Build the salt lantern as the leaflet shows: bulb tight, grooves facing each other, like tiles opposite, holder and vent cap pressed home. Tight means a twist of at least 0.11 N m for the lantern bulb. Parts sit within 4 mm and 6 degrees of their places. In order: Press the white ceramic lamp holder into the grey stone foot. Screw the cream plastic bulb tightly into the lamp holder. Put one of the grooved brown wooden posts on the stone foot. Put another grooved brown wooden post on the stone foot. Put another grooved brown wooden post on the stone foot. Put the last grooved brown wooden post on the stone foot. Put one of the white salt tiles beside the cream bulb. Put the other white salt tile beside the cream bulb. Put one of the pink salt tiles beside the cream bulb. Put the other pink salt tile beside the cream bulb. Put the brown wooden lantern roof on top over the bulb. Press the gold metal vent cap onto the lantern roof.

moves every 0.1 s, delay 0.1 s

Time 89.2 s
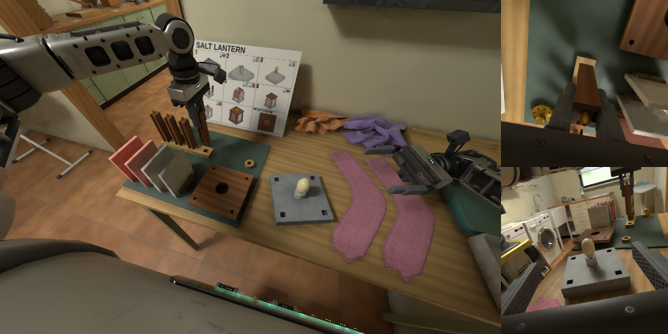C552 R576584314400501496496500600110e614558252 L461581357499600500467499405024e406529313 E514552

L521497489500486500500
L519499490500483500500e508496504
L518501490500482499500
L518502489500482499500
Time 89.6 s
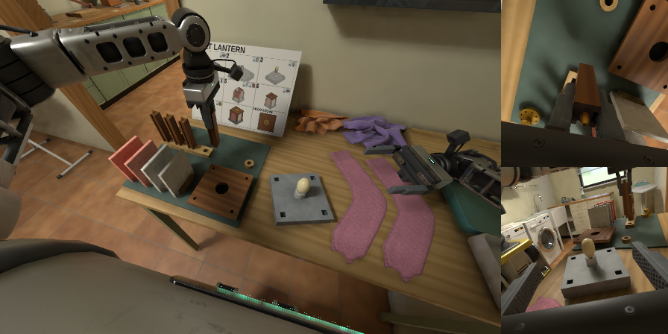C552 R576584314400501496496500600110e615557251 L471579352499600500489500401024e410527315 E514552

L518502490500481500500
L518501491500481500500
L519500490499481500500
L519500490499481500500
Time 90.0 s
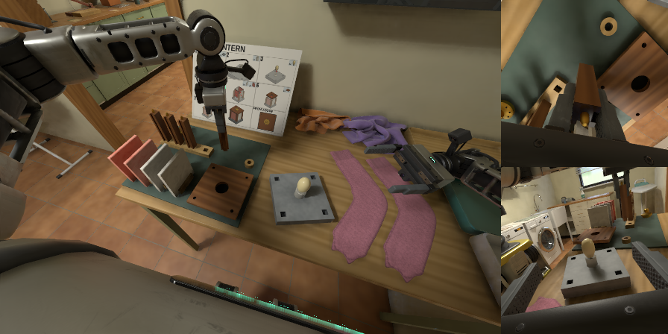C552 R576584314400501496496500600110e615557251 L479580348500600500518500402024e414527318 E514552

L518500490500481500500
L518500490500481500500
L518500490500481499500e511497504
L518500489500481499500e512496504
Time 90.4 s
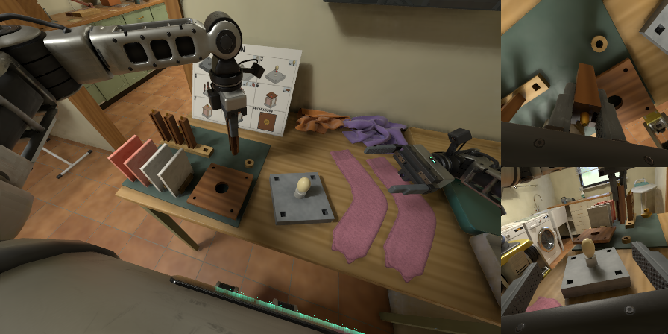C552 R576584314400501496496500600110e615557251 L487580343500600499546499411024e420527320 E514552

L519500489500482500500
L519501490500482500500
L518501490500481500500
L517500490500481500500
